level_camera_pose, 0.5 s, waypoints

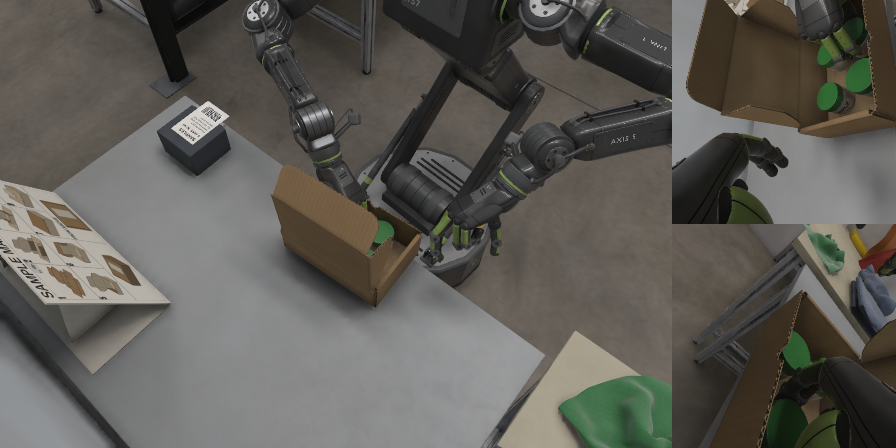R -8 978 624, -17 97 -16, 70 1 -71, 47, tips 15 13 124, 24 75 125, 7 75 125, -10 43 56, -22 42 51. L 210 844 466, 1 88 -47, 100 1 4, 83, tips 15 3 124, 24 -96 125, 7 -95 126, -10 -40 66, -21 -39 59. Base. Camera 1801, -2 85 53, 100 2 0
R498745406483597484570501429047t500500500i500500500m500500500r500500500l500500500 L553711366501588453600501504083t500500500i500500500m500500500r500500500l500500500 B500500500

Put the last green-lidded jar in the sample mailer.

R498745406483597484570501429063t500489500i500511500m500511500r500499502l500499501 L553711366501588453600501504084
